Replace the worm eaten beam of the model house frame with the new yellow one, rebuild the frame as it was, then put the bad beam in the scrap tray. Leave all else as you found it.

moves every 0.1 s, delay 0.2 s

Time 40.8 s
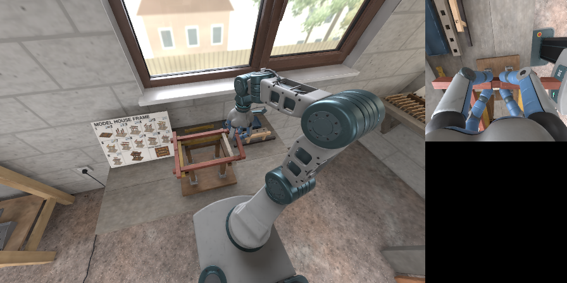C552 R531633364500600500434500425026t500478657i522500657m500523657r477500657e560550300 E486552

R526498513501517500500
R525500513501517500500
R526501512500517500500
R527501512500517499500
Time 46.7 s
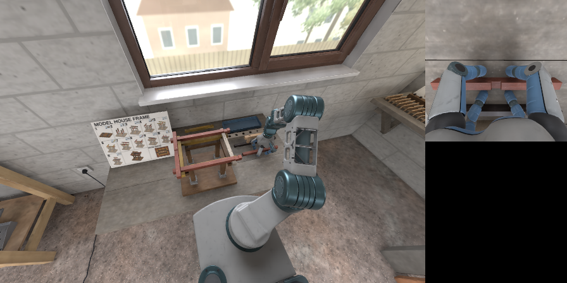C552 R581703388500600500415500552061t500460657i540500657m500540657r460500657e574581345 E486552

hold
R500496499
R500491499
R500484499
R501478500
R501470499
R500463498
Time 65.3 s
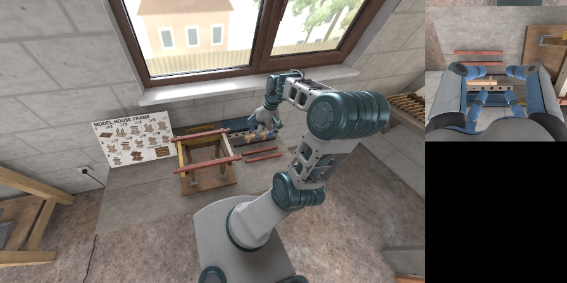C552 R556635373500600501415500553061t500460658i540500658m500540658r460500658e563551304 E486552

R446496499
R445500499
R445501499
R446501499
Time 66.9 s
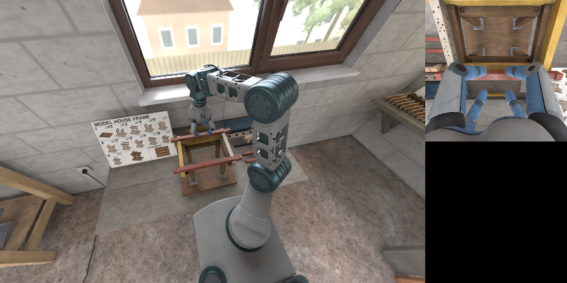C552 R483636373500600500415500552061t500460658i540500658m500540658r460500658e532554323 E486552

R500513499
R499508500
R500504501
R500502501
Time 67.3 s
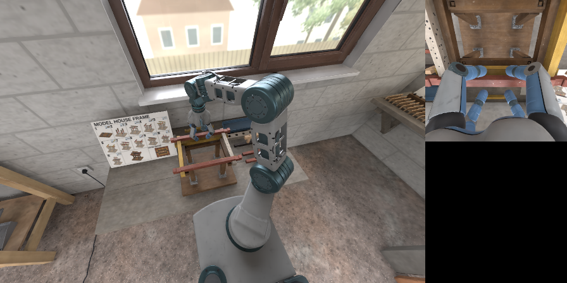C552 R483643373500600500415500552061t500460658i540500658m500540658r460500658e531555324 E486552

hold
hold
hold
Rt500505500i494500500m500495500r506500500
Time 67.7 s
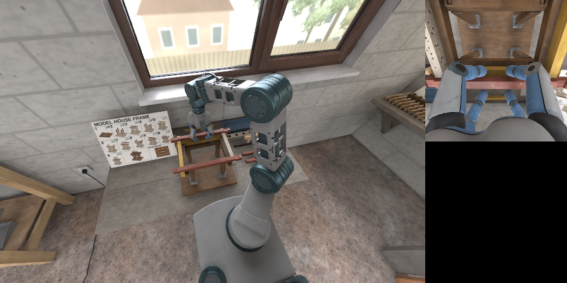C552 R483643373500600500415500552061t500460658i540500658m500540658r460500658e531555324 E486552

hold
Rt500505500i494500500m500495500r506500500
Rt500505500i494500500m500495500r506500500
Rt500505500i494500500m500495500r506500500
Rt500505500i494500500m500495500r506500500
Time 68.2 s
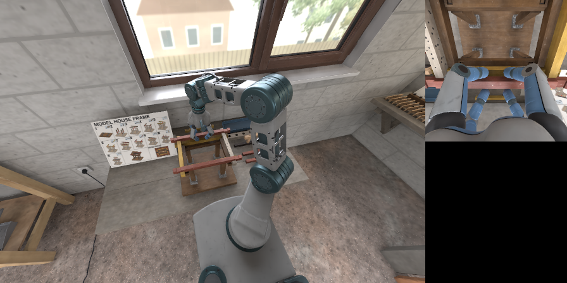C552 R483643373500600500415500552049t500467658i533500658m500534658r467500658e531555324 E486552

Rt500505500i494500500m500495500r506500500
Rt500505500i494500500m500495500r506500500
Rt500505500i494500500m500495500r506500500
Rt500505500i494500500m500495500r506500500
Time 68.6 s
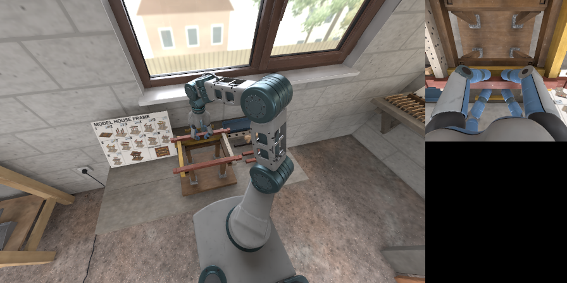C552 R483643373500600500415500552036t500473658i526500658m500528658r474500658e531555324 E486552

Rt500503500i499500499m500495500r501500500
Rt500500499m500495500r500500499
Rt500503498i493500497m500497498r506500497
Rt500507498i488500496m500493497r511500496
Rt500510497i484500494m500489495r515500494
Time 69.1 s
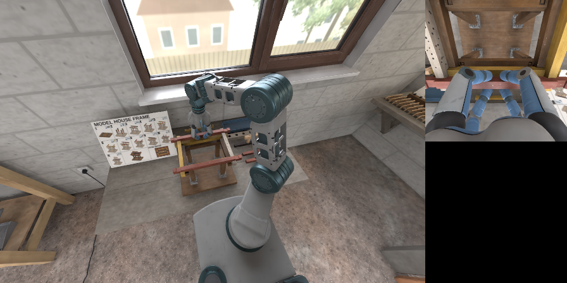C552 R483643373500600500415500552030t500475658i525500658m500524658r476500658e531555324 E486552

Rm500488495r515500494
hold
Rr514500494
R500499500
R500498500
R500497500
R500496500
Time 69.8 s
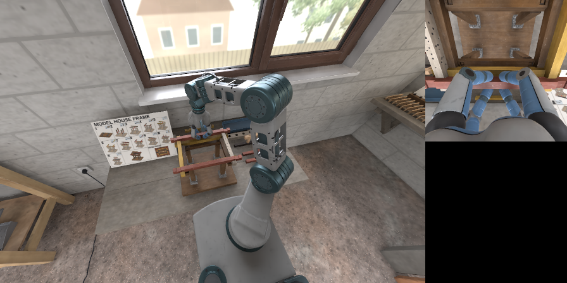C552 R483643373500600500415500552027t500478657i522500658m500523657r477500658e531555324 E486552

R500493501
R500491501
R500490500
R500489499
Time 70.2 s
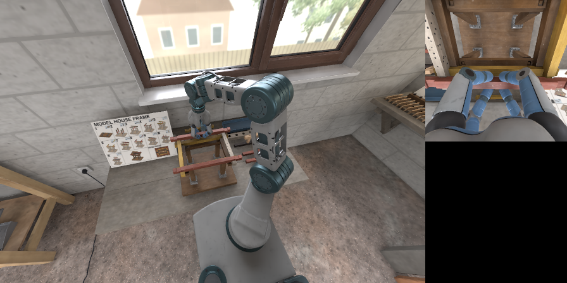C552 R483641373500600500415500552027t500478657i522500658m500523657r477500658e531555324 E486552

R499487499
R502487499
R514488498
R529489496
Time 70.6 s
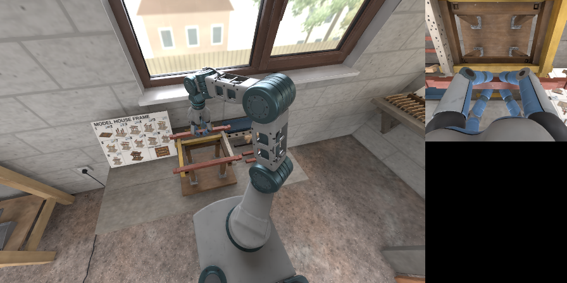C552 R483636373500600500415500552027t500478657i522500658m500523657r477500658e532554322 E486552

R542492494
R549496493
R553498493
R554498492
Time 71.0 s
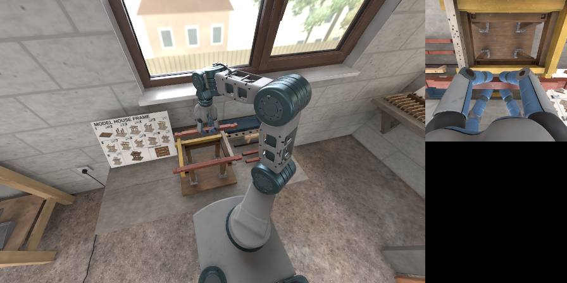C552 R496632371500600501415500552027t500478657i522500658m500523657r477500658e543552315 E486552

R554498492
R553499493t500508496i487500494m499488494
R553501495
R553503495
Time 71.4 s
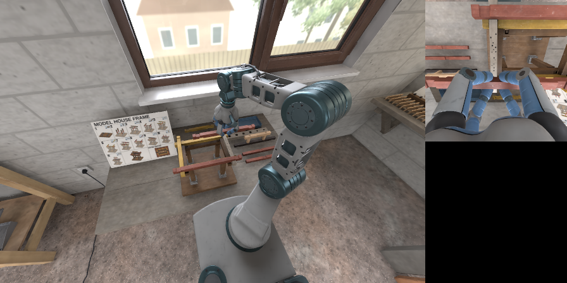C552 R519632368500600501415499552026t500478657i522500658m500523657r477500658e555550305 E486552

R553501494
R552499492
R552499491
R552500492
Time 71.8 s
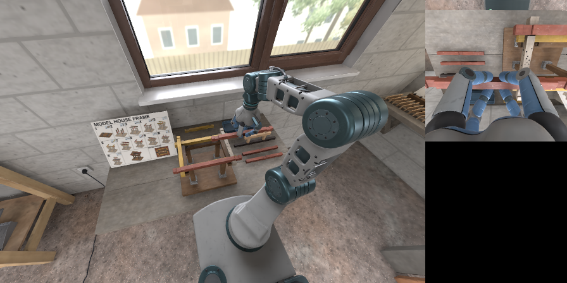C552 R541632365499600501415499552026t500478657i522500658m500523657r477500658e562550297 E486552

R554500495e513500491
R555500497
R553504496
R549511495
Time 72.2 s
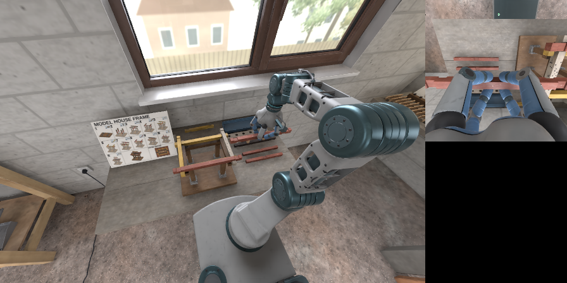C552 R564632362500600500415500552026t500478657i522500658m500523657r477500658e567550292 E486552

R541525495
R533538496
R519547499
R506550500500500499500t500507497i488500495m499488495
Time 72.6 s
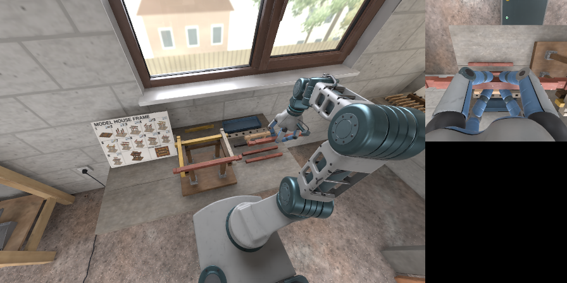C552 R583640360499600500415499552026t500478657i522500658m500523657r478500658e571551294 E486552

R501551501m499488495
R500550502m499488494
R499548501m499488494
R498546500m499488494
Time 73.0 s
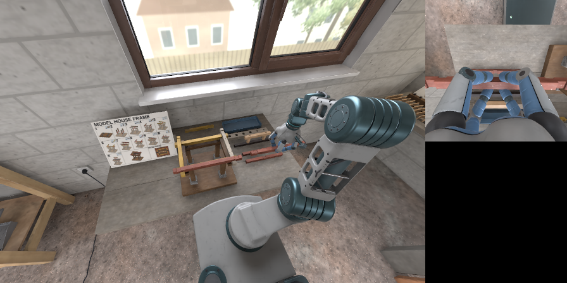C552 R587661360500600500415500552026t500478657i522500658m500523657r478500658e574554305 E486552

R499542499m498488495e507516524
R501539498m498488495
R501534498m498488495
R499531499m498488495
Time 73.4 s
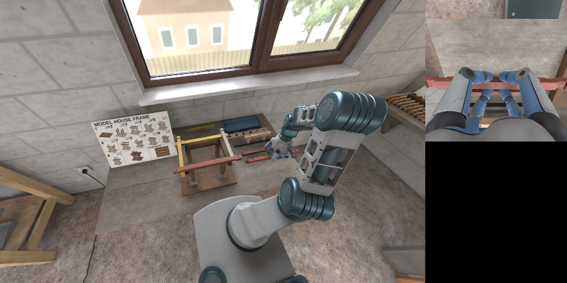C552 R588680360500600499415500552026t500478657i522500658m500523657r478500658e578561316 E486552

R499527500m498488494
R500524500m498488494
R499521501m498488494
R499518502m498488495
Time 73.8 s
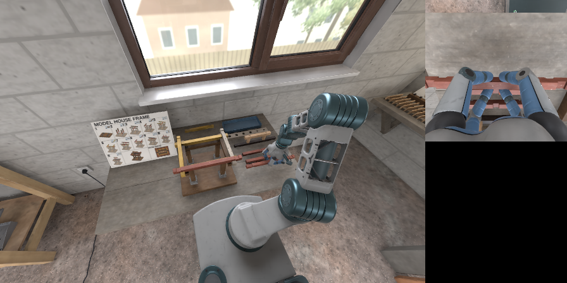C552 R588693360500600500415500552026t500478657i522500658m500523657r478500658e579567324 E486552

R499515501m498488495
R500512499m498488495
R500508499m498488495
R500504500m498488494
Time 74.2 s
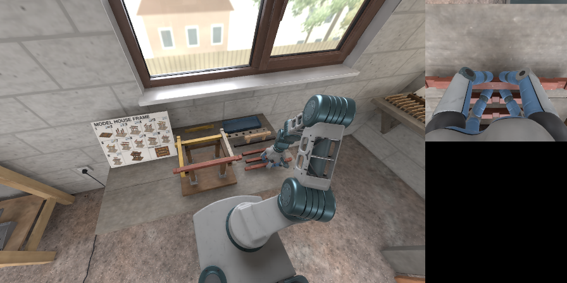C552 R587701360500600500415500552026t500478657i522500658m500523657r478500658e580571329 E486552

R500502500m498488494
Rm498488494
Rm498488495
Rm498488495
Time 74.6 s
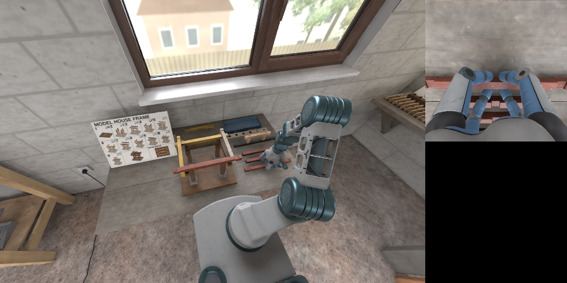C552 R587703360500600500415500552027t500477657i523500658m500524657r477500658e580572330 E486552

Rm498488495
Rt500504498i494500497m499494497r507500497
Rt500499500i501500500m500500499r501500500
Rt500498500i502500500m500502500r498500500
Rt500496500i504500500m500504500r496500500
Rt500490500i511500499m500510500r488500499
Rt500482500i519500499m500519500r481500499
Rt500487500i514500499m500513500r486500499
Rt500494500i507500500m500506500r493500500
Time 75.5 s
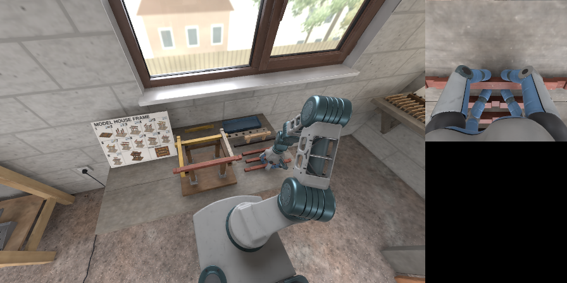C552 R587703360500600500415500552049t500466657i533500657m500534657r466500658e580572330 E486552

Rr499500500
Rr501500500
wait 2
R501496500
R501490499
R500482499
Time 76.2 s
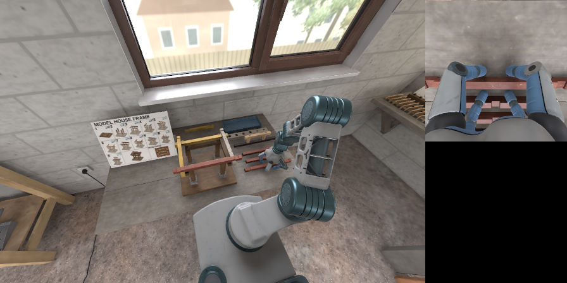C552 R588702360500600500415500552061t500460657i540500657m500540657r460500657e580572330 E486552

R499474500
R498464501
R498455501
R495449500
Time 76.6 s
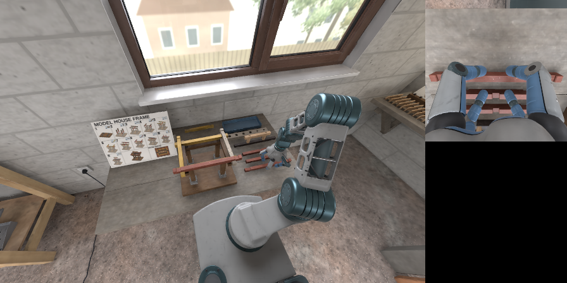C552 R587691360500600500415500552061t500460657i540500657m500540657r460500657e578565322 E486552

R492447498
R487447497
R481449495
R476453494
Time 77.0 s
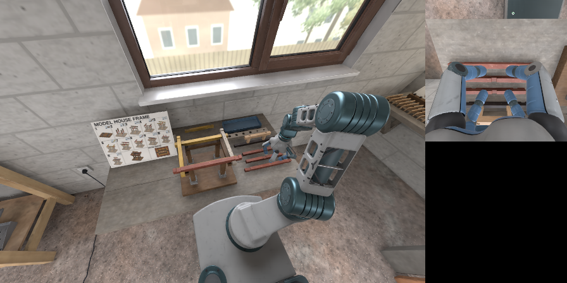C552 R584669359501600501415500552061t500460657i540500657m500540657r460500657e573555307 E486552

R474456494
R473456495
R471456495e496497474
R467458492
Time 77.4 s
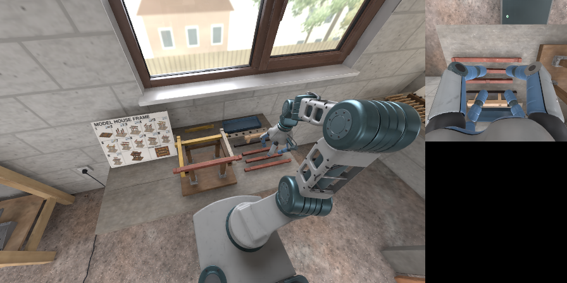C552 R574650357501600501415500552061t500460657i540500657m500540657r460500657e568550293 E486552

R463462488
R457472486
R453483485
R451492482
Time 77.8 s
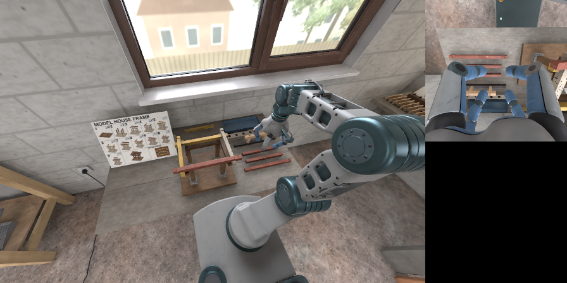C552 R559634352501600501415500553061t500460657i540500657m500540657r460500657e568550283 E486552

R449497480
R448500480
R448502481
R450502482
